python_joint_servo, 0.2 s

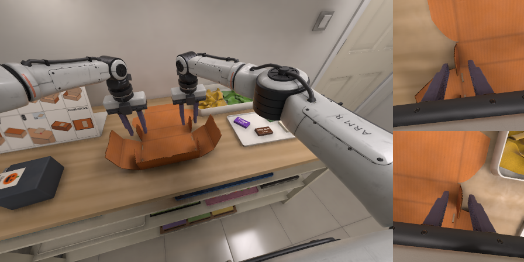R joints 90 1 -101 32 99 -82 28, 641 -91 894, 5 1 -100, 4 -100 -1, 44. L joints 100 11 -118 50 114 -76 37, 612 129 903, 1 0 -100, 4 -100 0, 44. Torso joints 355. Base. Camera 149 -17 1326, 69 -15 -71, -22 -98 0
right.servo_j([1.578, 0.022, -1.764, 0.564, 1.720, -1.426, 0.492])
right.gripper.move(0.044)
left.servo_j([1.739, 0.184, -2.053, 0.878, 1.987, -1.331, 0.642])
left.gripper.move(0.044)
torso.move(0.355)
base.move(0.000, 0.000, 0.000)

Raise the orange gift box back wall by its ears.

right.servo_j([1.582, 0.031, -1.763, 0.587, 1.719, -1.426, 0.505])
left.servo_j([1.744, 0.190, -2.053, 0.894, 1.985, -1.329, 0.652])
